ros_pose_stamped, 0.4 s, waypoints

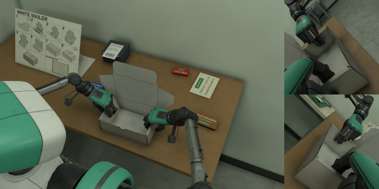R 482 -110 52, 10 23 -97, -4 97 23, 19, tips 15 30 124, 24 64 125, 6 64 125, -10 40 65, -21 39 59. L 470 113 54, 9 -10 -99, -6 99 -10, 11, tips 15 -36 122, 24 -63 125, 5 -63 124, -10 -42 56, -22 -41 52. Base. Camera -136 -429 1094, 56 33 -76, 44 -90 -6
right_pose: {position: {x: 0.4825, y: -0.1101, z: 0.0522}, orientation: {x: -0.014, y: 0.992, z: 0.115, w: 0.051}}
right_gripper: {position: 0.0192}
right_thumb: {thumb_x: 0.0151, thumb_y: 0.0300, thumb_z: 0.1239}
right_index: {index_x: 0.0238, index_y: 0.0640, index_z: 0.1252}
right_middle: {middle_x: 0.0061, middle_y: 0.0644, middle_z: 0.1248}
right_ring: {ring_x: -0.0099, ring_y: 0.0399, ring_z: 0.0654}
right_little: {little_x: -0.0211, little_y: 0.0394, little_z: 0.0594}
left_pose: {position: {x: 0.4700, y: 0.1128, z: 0.0538}, orientation: {x: -0.034, y: 0.997, z: -0.050, w: 0.044}}
left_gripper: {position: 0.0114}
left_thumb: {thumb_x: 0.0150, thumb_y: -0.0364, thumb_z: 0.1224}
left_index: {index_x: 0.0242, index_y: -0.0628, index_z: 0.1247}
left_middle: {middle_x: 0.0051, middle_y: -0.0628, middle_z: 0.1240}
left_ring: {ring_x: -0.0102, ring_y: -0.0422, ring_z: 0.0562}
left_little: {little_x: -0.0216, little_y: -0.0412, little_z: 0.0516}
base: {forward: 0.0000, left: 0.0000, turn_left: 0.000}

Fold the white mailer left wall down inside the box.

right_pose: {position: {x: 0.4804, y: -0.1111, z: 0.0410}, orientation: {x: -0.016, y: 0.993, z: 0.110, w: 0.039}}
right_thumb: {thumb_x: 0.0144, thumb_y: 0.0296, thumb_z: 0.1237}
right_index: {index_x: 0.0238, index_y: 0.0641, index_z: 0.1252}
right_middle: {middle_x: 0.0060, middle_y: 0.0645, middle_z: 0.1248}
right_ring: {ring_x: -0.0100, ring_y: 0.0396, ring_z: 0.0679}
right_little: {little_x: -0.0215, little_y: 0.0396, little_z: 0.0591}
left_pose: {position: {x: 0.4710, y: 0.1146, z: 0.0564}, orientation: {x: -0.035, y: 0.991, z: -0.120, w: 0.045}}
left_gripper: {position: 0.0000}
left_thumb: {thumb_x: 0.0203, thumb_y: -0.0731, thumb_z: 0.1032}
left_index: {index_x: 0.0209, index_y: -0.0441, index_z: 0.1176}
left_middle: {middle_x: 0.0050, middle_y: -0.0448, middle_z: 0.1164}
left_ring: {ring_x: -0.0104, ring_y: -0.0428, ring_z: 0.0555}
left_little: {little_x: -0.0214, little_y: -0.0418, little_z: 0.0511}
base: {forward: -0.0002, left: 0.0000, turn_left: 0.000}
